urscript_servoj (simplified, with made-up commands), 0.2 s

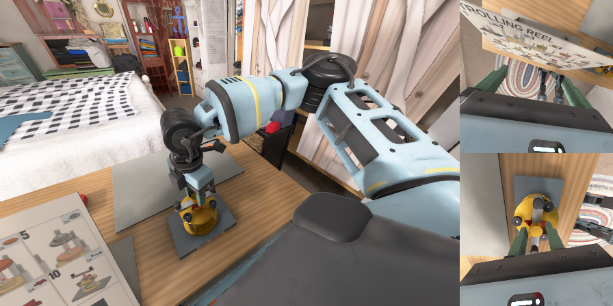R joints 138 35 -108 115 -77 78 154, 439 -134 141, 0 1 -100, -98 -20 -1, 37. L joints 5 138 41 104 134 -87 40, 436 283 338, 0 0 -100, 0 -100 0, 110. Torso joints 401. Base. Head -38 39. Camera 184 -53 496, 61 -48 -63, -62 -79 0
right: servoj([2.4047, 0.6189, -1.8771, 2.0151, -1.3467, 1.3585, 2.6931])
right: rq_move(169)
left: servoj([0.0822, 2.4004, 0.7128, 1.8222, 2.3341, -1.5138, 0.6910])
left: rq_move(0)
set_torso([0.401])
set_base([0.000, 0.000, 0.0000])
set_head([-0.6633, 0.6808])

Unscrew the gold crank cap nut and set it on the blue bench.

right: servoj([2.4067, 0.6193, -1.8758, 2.0154, -1.3446, 1.3600, 2.7018])
right: rq_move(213)
set_base([0.000, 0.000, -0.0001])
